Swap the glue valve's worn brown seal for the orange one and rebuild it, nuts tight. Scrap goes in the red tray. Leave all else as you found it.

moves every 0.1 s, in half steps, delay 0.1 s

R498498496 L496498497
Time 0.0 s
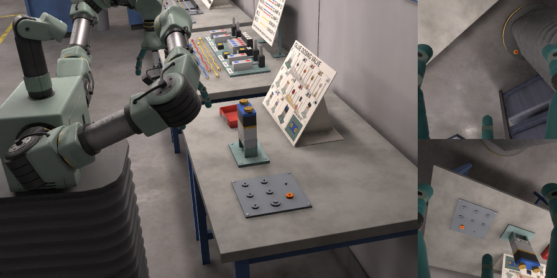C527 R473631561500600500496500600142t500418647i571541647m429541647e474595495 L449631640500600500505500400142t500582647i571459647m429459647e391574680

B501502501
B502508502
B504516505
L500498504 B506525507
B509533510
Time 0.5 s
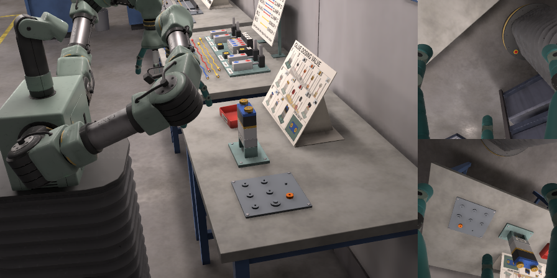C527 R473631564500600500495500600142t500418647i571541647m429541647e475595498 L449631644500600500506500400142t500582647i571459647m429459647e391574683

B511541512
B512547514
R497498504 B514553515
B515558517
B516562518
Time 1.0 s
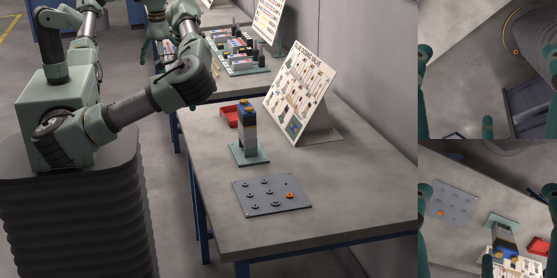C527 R478631593500600500490500600142t500418647i571541647m429541647e482595524 L450631671500600500510500401142t500582647i571459647m429459647e390574705

B516564519
B516566520
B516567520
B517567520
B517565519
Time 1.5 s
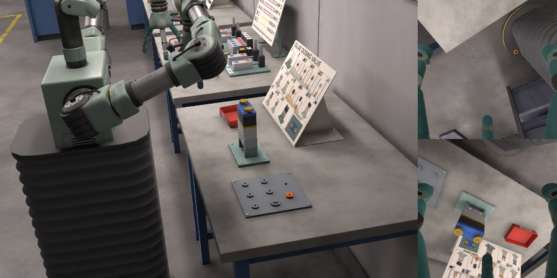C527 R481631634500600500483500599142t500418647i571541647m429541647e490595564 L448631710500600500517500401142t500582647i571459647m429459647e385574738

B516562518
B515557517
B513552516
B512547514
B510540512
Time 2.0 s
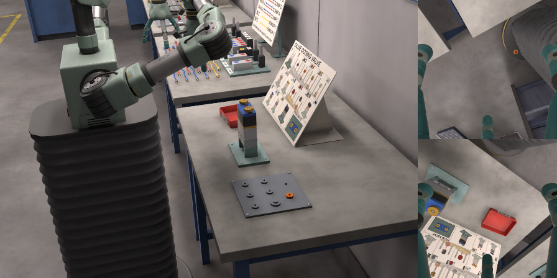C527 R481631670500600500477500597142t500418647i571541647m429541647e495595602 L444631744500600500523500403142t500582647i571459647m429459647e380574769

B509533510
B507525507
B505517505
hold
L498496492
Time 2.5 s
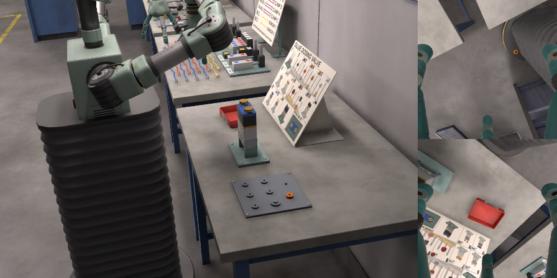C527 R481631687500600500475500597142t500418647i571541647m429541647e497595621 L442631760500600500526500403142t500582647i571459647m429459647e376574785

hold
hold
hold
hold
hold
